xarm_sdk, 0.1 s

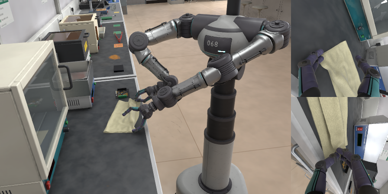R 286 -287 26, 49 -74 -46, 26 -38 89, 0, tips 0 -3 96, 8 0 97, -8 3 97. L 458 -177 38, 64 -58 -50, -8 -70 71, 60, tips 0 36 96, 8 -35 97, -8 -35 97. Camera 1039 396 569, -68 -57 -47, -62 78 -6
right.set_servo_cartesian([285.6, -287.0, 26.5, 117.4, 0.3, 33.9])
right.set_gripper_position(0)
right.move_thumb(0.0, -3.4, 96.4)
right.move_index(7.6, -0.3, 96.6)
right.move_middle(-7.6, 2.7, 97.1)
left.set_servo_cartesian([458.1, -177.4, 38.1, 125.3, -29.8, 28.7])
left.set_gripper_position(611)
left.move_thumb(0.0, 36.0, 96.2)
left.move_index(7.6, -35.0, 96.7)
left.move_middle(-7.6, -35.1, 96.8)

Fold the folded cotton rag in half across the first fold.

right.set_servo_cartesian([280.9, -285.4, 24.0, 117.8, -0.1, 33.9])
right.set_gripper_position(5)
right.move_thumb(0.0, 5.1, 91.4)
right.move_index(7.6, -5.8, 93.6)
right.move_middle(-7.6, -3.8, 93.5)
left.move_thumb(0.0, 36.2, 96.1)
left.move_index(7.6, -35.3, 96.7)
left.move_middle(-7.6, -35.3, 96.7)
